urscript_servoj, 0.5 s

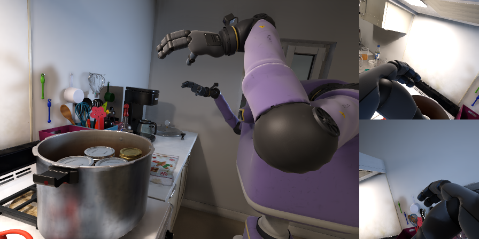R joints 23 39 12 119 75 -51 44, 493 -291 452, 39 87 -31, 87 -25 42, 83, tips 17 -11 104, 26 92 107, 7 92 107. L joints 69 52 -26 137 42 -110 121, 450 281 528, 73 -45 -51, -54 -84 -4, 83, tips 17 11 104, 26 -92 107, 7 -92 107. Torso joints 514. Camera 333 739 444, 19 -97 -17, -97 -21 13
servoj([0.3967, 0.6893, 0.2021, 2.0725, 1.3030, -0.8974, 0.7663]) # right
rq_move(0) # right
set_thumb([0.017, -0.011, 0.104]) # right
set_index([0.026, 0.092, 0.107]) # right
set_middle([0.007, 0.092, 0.107]) # right
servoj([1.2130, 0.9046, -0.4508, 2.3925, 0.7273, -1.9155, 2.1179]) # left
rq_move(0) # left
set_thumb([0.017, 0.011, 0.104]) # left
set_index([0.026, -0.092, 0.107]) # left
set_middle([0.007, -0.092, 0.107]) # left
set_torso([0.514])

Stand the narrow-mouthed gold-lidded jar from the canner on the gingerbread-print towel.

servoj([0.3723, 0.7149, 0.1763, 2.0577, 1.3169, -0.8500, 0.7560]) # right
servoj([1.1253, 0.8328, -0.3733, 2.3975, 0.6558, -1.9530, 2.0472]) # left
set_torso([0.546])
